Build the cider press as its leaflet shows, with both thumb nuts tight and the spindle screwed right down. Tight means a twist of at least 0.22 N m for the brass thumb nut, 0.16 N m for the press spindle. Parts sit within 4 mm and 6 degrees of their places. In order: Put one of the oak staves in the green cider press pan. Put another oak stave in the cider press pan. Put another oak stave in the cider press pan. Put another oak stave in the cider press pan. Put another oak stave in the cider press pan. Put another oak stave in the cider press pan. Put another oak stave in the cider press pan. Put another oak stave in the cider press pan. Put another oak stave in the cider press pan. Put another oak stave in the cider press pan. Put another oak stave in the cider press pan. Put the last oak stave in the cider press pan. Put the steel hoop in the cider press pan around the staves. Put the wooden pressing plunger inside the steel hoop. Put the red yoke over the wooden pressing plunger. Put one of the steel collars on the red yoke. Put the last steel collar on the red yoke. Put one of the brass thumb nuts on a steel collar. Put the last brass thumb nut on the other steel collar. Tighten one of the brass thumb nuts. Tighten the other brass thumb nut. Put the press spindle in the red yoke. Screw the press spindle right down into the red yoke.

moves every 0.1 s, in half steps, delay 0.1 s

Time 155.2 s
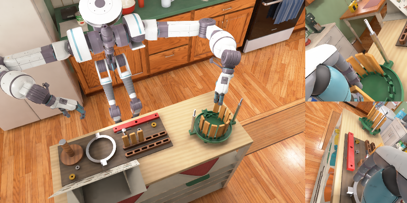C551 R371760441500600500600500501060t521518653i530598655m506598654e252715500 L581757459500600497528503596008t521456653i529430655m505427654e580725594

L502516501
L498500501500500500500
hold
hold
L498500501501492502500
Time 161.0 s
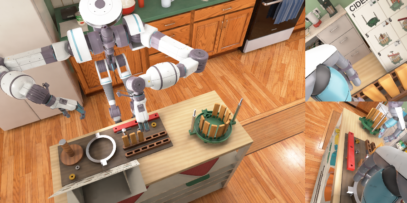C551 R370760441499600500600501501060t521518653i530598655m506598654e252716500 L469766422500600500466500594026t521465653i529418655m505418655e555729515

L483502486498498501500
L498500499
hold
hold
L500522500
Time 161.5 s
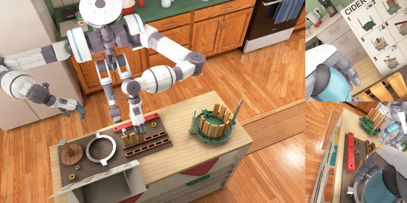C551 R371760441500600500600500501060t521518653i530598655m506598654e252716500 L465766419500600500464500593026t521465653i529418655m505418655e550729509

L501544502t500498500i501503500m500503500
L502554501t500495500i501506500m500506500
L504546499i500506500e504518507
L502530499t500496500i500506500m500506500
L502514499t500496500i500506500m500506500
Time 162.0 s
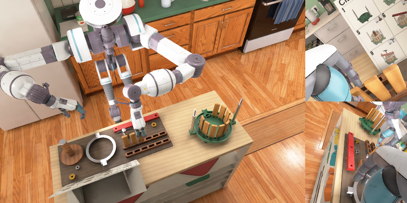C551 R371760441500600500600500501060t521518653i530598655m506598654e252716500 L466776419500600500465500593017t522461653i530424655m505424655e550734510

Lt500496500i500506500m500506500
Lt500496500i500506500m500506500
Lt500499499i500502499m500501499
Lt500494498i500504498m501502498
Lt501488496i499507497m501503498
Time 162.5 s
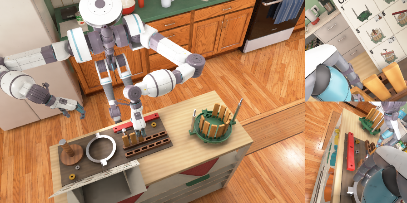C551 R371760441500600500600500501060t521518653i530598655m506598654e252716500 L466777419500600500464500593010t522459653i530430655m505429655e551734510

L500482500t501485496i499509497m501505498
L502450501
L507422504i500509497
L515412510e510454505
L535428525500502500500e527460529
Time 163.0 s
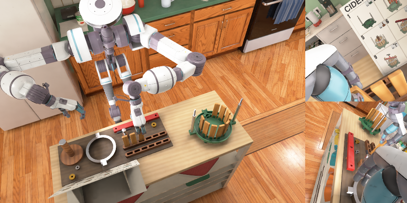C551 R371760441500600500600500501060t521518653i530598655m506598654e252716500 L467766419500600500465500593007t522457653i530430655m506429655e551731510

L562452542e549474561
L590478559500504500500e561490588
L606488569e570498609
L613490571500504500500e570496623
L615492566
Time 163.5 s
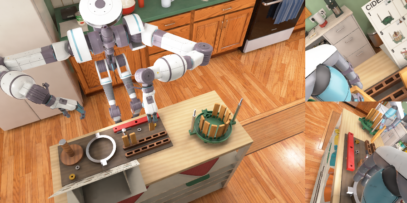C551 R371760441500600500600500501060t521518653i530598655m506598654e252715500 L486757432500600499467501594007t522457653i530430655m506429655e563725526

L616488560500504500500
L618490561
L621490558502504499500e538492630
L626490553e532488628
L626488544499502498500e523490620
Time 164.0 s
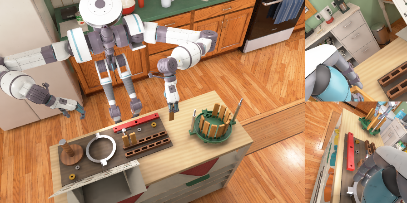C551 R371760441500600500600500501060t521518653i530598655m506598654e252715500 L516755447500600499470501595007t522457653i530430655m506429655e577725559

L628490539499502498500e514494611
L631490534500504500500e507492600
L636492529
L635494527500502500500
L632490524499502498500
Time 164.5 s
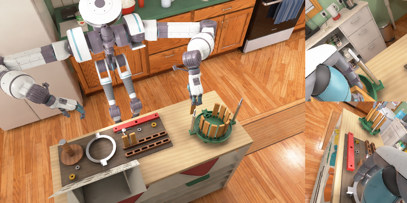C551 R371760441500600500600500501060t521518653i530598655m506598654e252715500 L549753456500600498472502596007t522457653i530430655m506429655e580723586

L613498523498502499500
L587516518498502499500
L554536513499502498500
L526552505
L508548500
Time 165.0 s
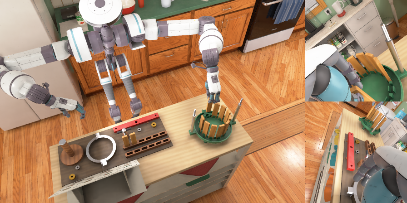C551 R371760441500600500600500501060t521518653i530598655m506598654e252715500 L571756460501600498474503597007t522457653i530430655m506429655e580723598

L501528498
hold
hold
hold
L497500497
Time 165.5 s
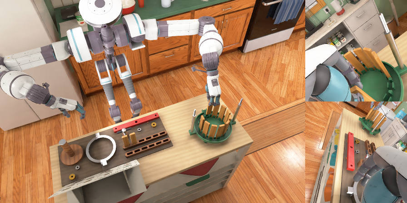C551 R371760441500600500600500501060t521518653i530598655m506598654e252715500 L572761460502600498474503597007t522457653i530430655m506429655e579724599

L496502495502498501500
L496504495t502487496m500505498
L499504496
L499506498
L500506500
